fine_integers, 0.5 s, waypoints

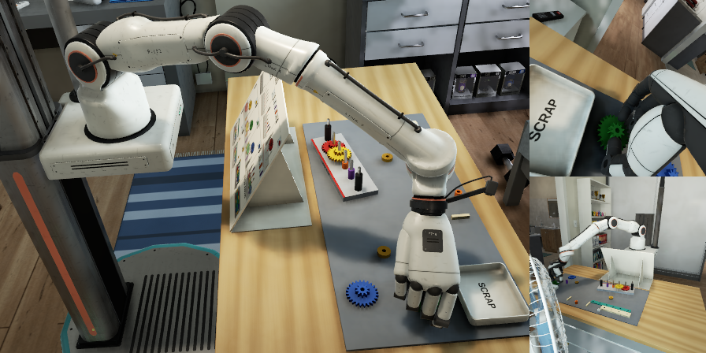R 705 -449 14, 0 0 -100, -17 -99 0, 17, tips 24 40 155, 24 94 157, 9 62 105, -14 57 94, -30 55 85. Base. Camera 427 -1044 842, -2 78 -63, 100 -3 -7
70493,-44879,1402,-31271,2647,9,1737,2400,3954,15452,2403,9432,15667,915,6210,10524,-1403,5722,9407,-3009,5528,8458,0,0,0

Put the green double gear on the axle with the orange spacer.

70496,-44822,1192,-31281,2636,-9,885,2404,4421,15453,2490,8482,15674,914,6212,10538,-1419,5743,9408,-2969,5524,8470,10,-7,2
